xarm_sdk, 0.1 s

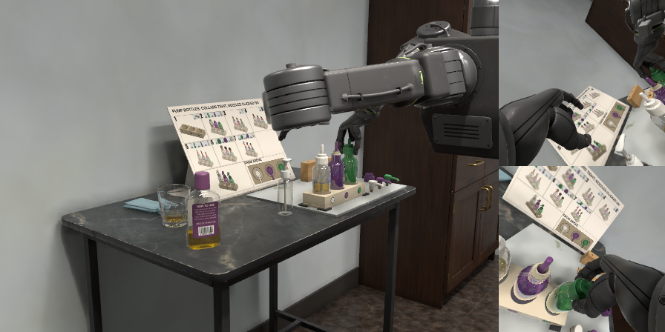R 442 -128 139, -1 1 -100, 97 -24 -2, 25, tips 7 21 104, 21 58 105, 5 59 105, -9 36 47, -18 35 43. L 474 140 222, 48 -43 -77, -57 52 -64, 25, tips 6 -21 104, 17 -79 105, 5 -37 53, -9 -36 47, -17 -35 42. Base. Camera -310 1153 397, 65 -73 -20, -75 -66 -1
right.set_servo_cartesian([441.6, -127.7, 139.3, -179.0, -0.6, 76.3])
right.set_gripper_position(262)
right.move_thumb(7.1, 20.9, 103.8)
right.move_index(21.4, 57.7, 105.4)
right.move_middle(5.4, 59.0, 105.0)
right.move_ring(-8.6, 36.0, 47.4)
right.move_little(-18.4, 35.1, 43.0)
left.set_servo_cartesian([474.3, 140.4, 221.9, -140.1, 0.2, -132.1])
left.set_gripper_position(259)
left.move_thumb(5.9, -20.8, 104.1)
left.move_index(17.4, -78.5, 104.8)
left.move_middle(5.0, -37.4, 52.6)
left.move_ring(-8.7, -35.9, 47.0)
left.move_little(-17.5, -35.0, 42.4)
base.move(0.0, 0.0, 0.0)

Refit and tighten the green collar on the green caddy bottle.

right.set_servo_cartesian([442.8, -128.2, 138.9, -180.4, 0.1, 66.0])
right.set_gripper_position(120)
right.move_thumb(16.1, 30.9, 101.8)
right.move_index(19.4, 52.7, 103.3)
right.move_middle(4.4, 54.0, 103.0)
right.move_ring(-8.7, 36.1, 47.2)
right.move_little(-18.2, 35.1, 42.8)
left.set_servo_cartesian([474.5, 141.4, 221.5, -140.1, 0.2, -132.2])
left.move_thumb(6.0, -20.9, 104.1)
left.move_index(17.4, -78.4, 104.8)
left.move_middle(5.0, -37.4, 52.5)
left.move_ring(-9.0, -35.2, 46.8)
left.move_little(-17.9, -35.0, 42.4)
